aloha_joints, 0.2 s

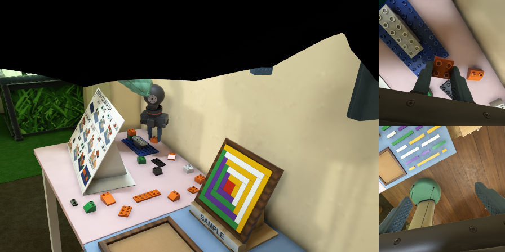R joints 65 71 -41 122 -84 115 -132, 599 -434 618, 0 0 -100, 0 -100 0, 110. L joints 74 60 -111 77 80 -53 79, 777 621 77, 7 12 -99, 81 -58 -1, 30. Torso joints 885. Base. Camera 423 -633 672, 35 86 -38, 93 -35 6
[1.297, 1.044, -1.940, 1.344, 1.391, -0.919, 1.381, 0.28, 1.132, 1.245, -0.724, 2.123, -1.464, 2.002, -2.299, 1.00, 0.885, 0.000, 0.000, 0.000]

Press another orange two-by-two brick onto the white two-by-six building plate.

[1.296, 1.061, -1.941, 1.333, 1.370, -0.971, 1.652, 0.00, 1.132, 1.245, -0.724, 2.123, -1.465, 2.002, -2.299, 1.00, 0.885, 0.000, 0.000, 0.000]
